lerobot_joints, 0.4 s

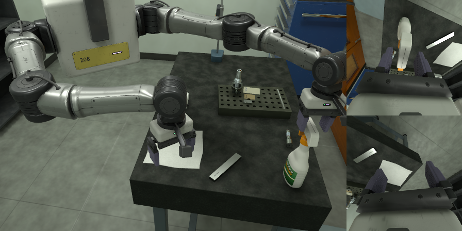R joints 88 4 -84 66 -94 95 -121, 598 42 205, 0 0 -100, 5 -100 0, 92. L joints 96 29 -99 29 98 -92 -30, 706 423 232, 0 0 -100, -48 -88 0, 52. Torso joints 362. Base. Camera 1060 -175 722, -71 34 -62, 44 90 -1
{"right_j1.pos": 88.4, "right_j2.pos": 3.9, "right_j3.pos": -83.8, "right_j4.pos": 65.6, "right_j5.pos": -94.1, "right_j6.pos": 94.8, "right_j7.pos": -121.2, "right_grip.pos": 97, "left_j1.pos": 96.0, "left_j2.pos": 29.0, "left_j3.pos": -98.8, "left_j4.pos": 28.6, "left_j5.pos": 97.7, "left_j6.pos": -91.6, "left_j7.pos": -29.6, "left_grip.pos": 55, "t1.pos": 361.8, "forward.pos": 0.0, "left.pos": 0.0, "turn_left.pos": 0.0}

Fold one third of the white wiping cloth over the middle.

{"right_j1.pos": 86.1, "right_j2.pos": 6.5, "right_j3.pos": -85.0, "right_j4.pos": 73.7, "right_j5.pos": -95.1, "right_j6.pos": 93.2, "right_j7.pos": -124.2, "right_grip.pos": 36, "left_j1.pos": 100.9, "left_j2.pos": 36.3, "left_j3.pos": -102.3, "left_j4.pos": 50.4, "left_j5.pos": 100.4, "left_j6.pos": -91.0, "left_j7.pos": -27.4, "left_grip.pos": 55, "t1.pos": 361.9, "forward.pos": -0.2, "left.pos": 0.1, "turn_left.pos": 0.0}
